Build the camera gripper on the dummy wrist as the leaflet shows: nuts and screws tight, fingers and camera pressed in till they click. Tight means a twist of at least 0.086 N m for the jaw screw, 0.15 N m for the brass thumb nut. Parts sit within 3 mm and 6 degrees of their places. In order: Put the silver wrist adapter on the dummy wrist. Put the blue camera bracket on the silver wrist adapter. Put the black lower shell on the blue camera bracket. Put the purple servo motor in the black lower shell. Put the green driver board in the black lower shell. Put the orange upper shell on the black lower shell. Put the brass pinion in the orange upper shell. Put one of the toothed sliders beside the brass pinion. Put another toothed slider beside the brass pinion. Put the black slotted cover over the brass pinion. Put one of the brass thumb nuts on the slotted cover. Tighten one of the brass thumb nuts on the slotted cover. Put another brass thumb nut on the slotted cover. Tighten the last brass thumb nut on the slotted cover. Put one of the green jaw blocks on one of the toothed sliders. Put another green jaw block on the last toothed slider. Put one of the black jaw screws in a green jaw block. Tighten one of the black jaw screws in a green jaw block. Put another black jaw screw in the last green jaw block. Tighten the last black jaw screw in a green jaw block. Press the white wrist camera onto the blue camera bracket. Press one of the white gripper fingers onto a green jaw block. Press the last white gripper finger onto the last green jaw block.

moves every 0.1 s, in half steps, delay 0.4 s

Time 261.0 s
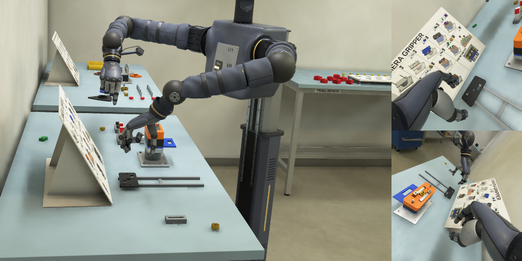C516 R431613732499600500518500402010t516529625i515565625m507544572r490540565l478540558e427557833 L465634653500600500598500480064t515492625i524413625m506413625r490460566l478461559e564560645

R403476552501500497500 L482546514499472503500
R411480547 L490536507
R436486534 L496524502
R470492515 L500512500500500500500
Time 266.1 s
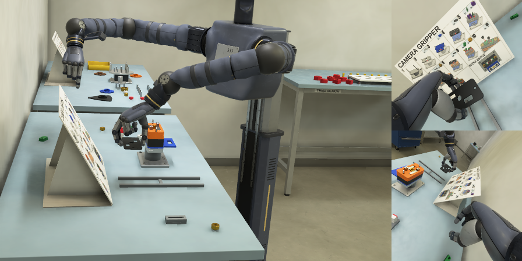C516 R397605750500600500519500402010t516529625i515565625m507544574r490540566l479539560e429559841 L458627661498600500598502521051t515490625i523424625m507424625r490458556l478459551e557554647

L530500616e452494516
L530502616e443494520
L530502611e439498524
L525512589e443508524
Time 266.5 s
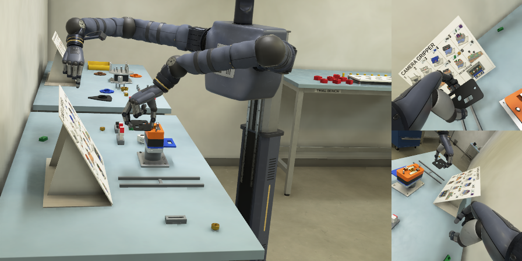C516 R397604750500600500519500402010t516529625i515565625m507544574r490540566l479539560e429559841 L463620682498600499598502521051t515490625i523424625m507424625r490457556l478459551e555550648

L515520561e453514522
L509526531e472518512
L504526509e488516503
L502516499
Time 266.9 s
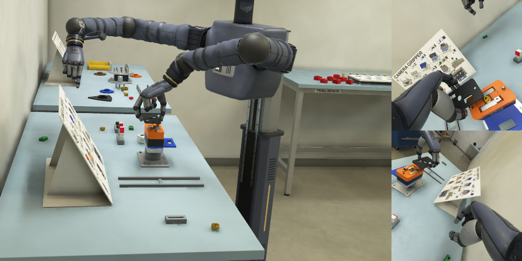C516 R397605750500600500519500402010t516529625i515565625m507544574r490540566l479539560e429558841 L469620707498600500598502521051t515490625i523424625m507424625r490457556l478459551e544549651

hold
hold
hold
hold
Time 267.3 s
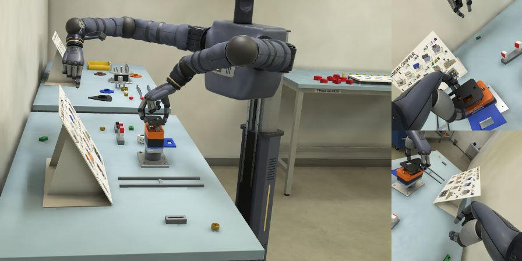C516 R397605750500600500519500402010t516529625i515565625m507544574r490540566l479539560e429558841 L471624715498600500598502521051t515490625i523424625m507424625r490457556l478459551e537552654

hold
hold
hold
hold
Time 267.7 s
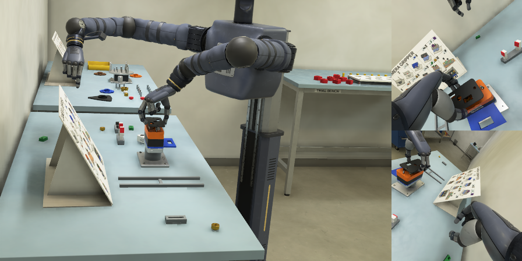C516 R397605750500600500519500402010t516529625i515565625m507544574r490540566l479539560e429558841 L471625715499600500598501521051t515490625i523424625m507424625r490457556l478459551e537553654

hold
L499500507
L497500514501500497500
L497502519
L498502516501500497500
L499504509
L501506502
L502506499
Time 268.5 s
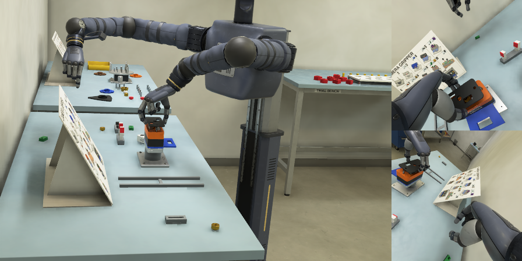C516 R397605750500600500519500402010t516529625i515565625m507544574r490540566l479539560e429558841 L471625717499600500598501521051t515490625i523424625m507424625r490457556l478459551e536553655

L502506499
L500508500
L500508500
hold
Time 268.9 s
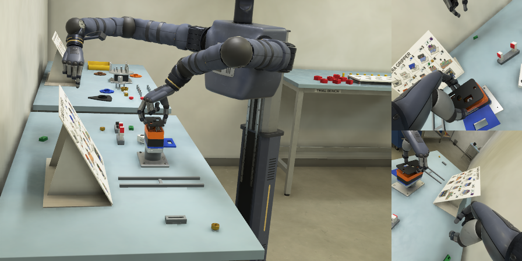C516 R397605750500600500519500402010t516529625i515565625m507544574r490540566l479539560e429558841 L471626719500600500598500521051t515490625i523424625m507424625r490457556l478459551e534554656

hold
hold
hold
Lt502488499i500506499m499506499l500499500
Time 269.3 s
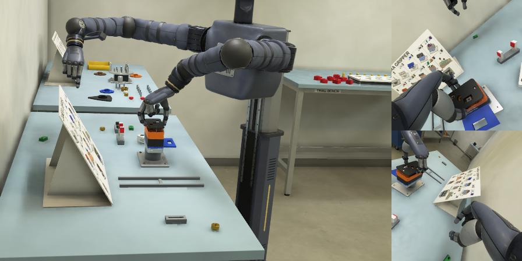C516 R397605750500600500519500402010t516529625i515565625m507544574r490540566l479539560e429558841 L471628719500600501598499521051t515490625i523424625m507424625r490457556l478459551e533555656

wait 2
L500500500
L500502500
hold
L503502501t500487499
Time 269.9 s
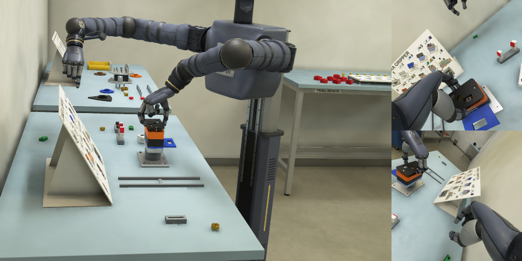C516 R397605750500600500519500402010t516529625i515565625m507544574r490540566l479539560e429558841 L471628719500600501598500521052t516490625i524424625m506424625r490457556l478458551e533555656

hold
L500502500
L497502499
hold
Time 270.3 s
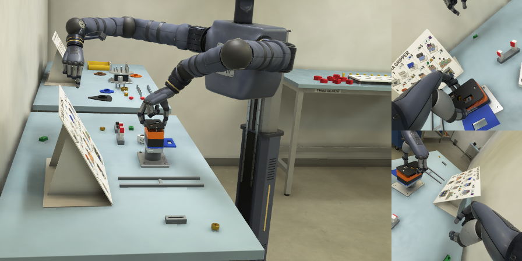C516 R397605750500600500519500402010t516529625i515565625m507544574r490540566l479539560e429558841 L471628719500600500598500521052t516491625i524424625m506424625r490457556l478458551e533555656

L500502500
L502502499
hold
L503500501
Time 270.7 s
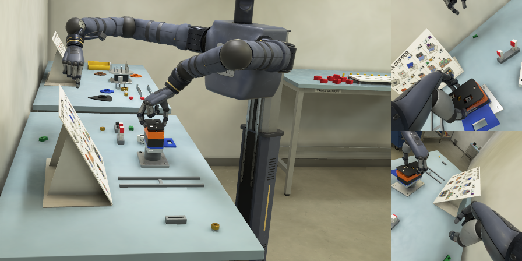C516 R397605750500600500519500402010t516529625i515565625m507544574r490540566l479539560e429558841 L471629719500600501598499521052t515490624i524424625m506424626r490457556l478458551e533555656

L501502502
L499502503
L498502501
hold
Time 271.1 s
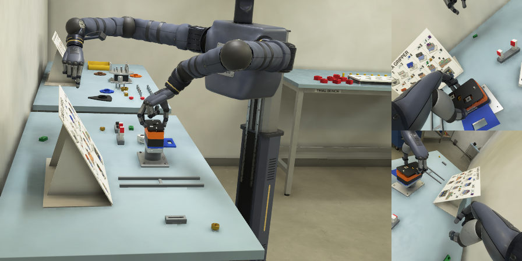C516 R397605750500600500519500402010t516529625i515565625m507544574r490540566l479539560e429558841 L471629719500600501598500521052t515490624i524424625m506424626r490457556l478458551e533556656

hold
L500500500
hold
hold
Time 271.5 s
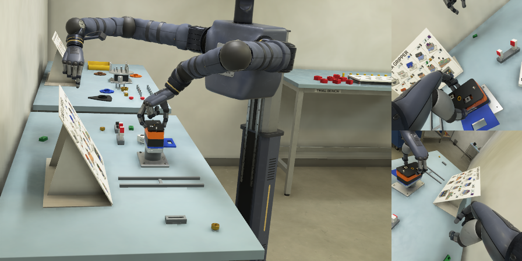C516 R397605750500600500519500402010t516529625i515565625m507544574r490540566l479539560e429558841 L471629719500600501598499521052t515490624i524424625m506424626r490457556l478458551e533556656

L502500499
hold
hold
L500500500
hold
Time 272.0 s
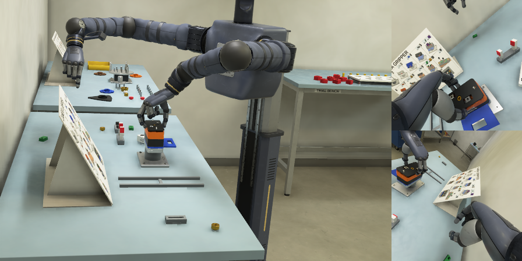C516 R397605750500600500519500402010t516529625i515565625m507544574r490540566l479539560e429558841 L471629719500600501598500521052t515490624i524424625m506424626r490457556l478458551e533556656

hold
L500504500
L500510500
hold
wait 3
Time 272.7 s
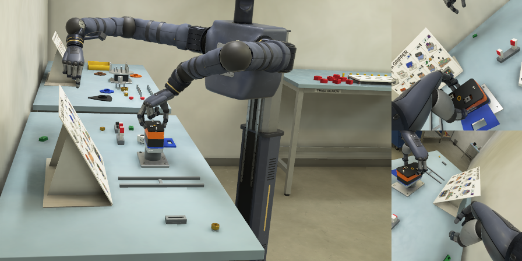C516 R397605750500600500519500402010t516529625i515565625m507544574r490540566l479539560e429558841 L471630719500600501598500521052t515490624i524424625m506424626r490457556l478458551e533556656

hold
Lt500494500i500503500m500503499
Lt500501500i500501500m500501500
Lt500502500i500498500m500498500
Lt500503500i500497500m500497500
Lt500503500i500496500m500496500
Lt500504500i500492500m500492500r500501502l500501501
Lt500501500r500503503l501502505
Lt500498500r500502506l500501503
